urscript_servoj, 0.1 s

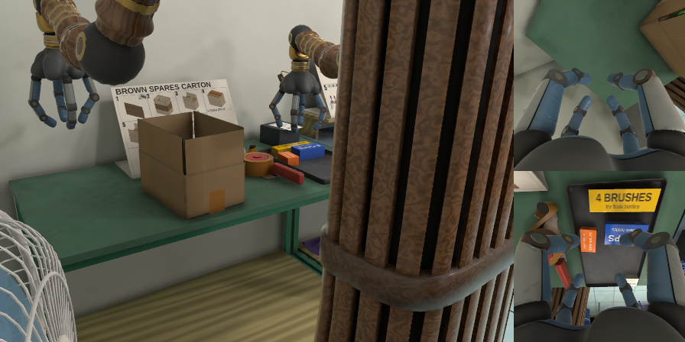R joints 2 19 23 82 -7 -101 118, 640 -429 939, -1 1 -100, -79 -61 0, 102, tips 0 -61 178, 62 0 179, 0 61 179, -61 0 179. L joints 25 29 -29 82 15 -103 91, 744 292 1034, 7 -2 -100, -9 -100 1, 50, tips 0 35 179, 35 0 179, 0 -35 179, -35 0 179. Torso joints 628. Base. Camera -439 622 1296, 73 -59 -33, -63 -78 1
servoj([0.0272, 0.3310, 0.4069, 1.4367, -0.1229, -1.7548, 2.0526]) # right
rq_move(121) # right
set_thumb([0.000, -0.061, 0.178]) # right
set_index([0.062, 0.000, 0.179]) # right
set_middle([0.000, 0.061, 0.179]) # right
set_ring([-0.061, 0.000, 0.179]) # right
servoj([0.4297, 0.5049, -0.5055, 1.4378, 0.2574, -1.8035, 1.5813]) # left
rq_move(189) # left
set_thumb([0.000, 0.035, 0.179]) # left
set_index([0.035, 0.000, 0.179]) # left
set_middle([0.000, -0.035, 0.179]) # left
set_ring([-0.035, 0.000, 0.179]) # left
set_torso([0.628])
set_base([0.000, 0.000, 0.0000])

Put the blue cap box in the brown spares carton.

servoj([0.1073, 0.3925, 0.4224, 1.3023, -0.1625, -1.6612, 1.9893]) # right
set_index([0.061, 0.000, 0.179]) # right
set_index([0.036, 0.000, 0.179]) # left
